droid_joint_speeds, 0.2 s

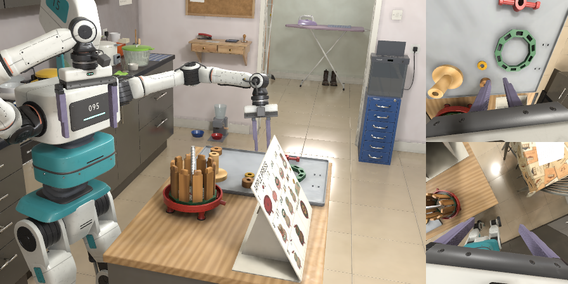R joints 144 45 -102 96 -49 112 -105, 360 -230 1260, 0 0 -100, -34 -94 0, 128. L joints 108 62 -109 63 -68 79 -66, 560 475 1015, 21 -21 -95, 89 45 10, 35. Torso joints 386. Base. Camera 1248 -1099 1679, -47 81 -35, 86 51 2

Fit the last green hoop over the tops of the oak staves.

[0.01, 0.00, 0.00, 0.01, 0.01, 0.00, 0.01, 0.00, -0.64, -0.26, 0.10, -1.03, 0.47, -0.07, -0.49, 0.72, 0.000, 0.000, 0.000, 0.00]
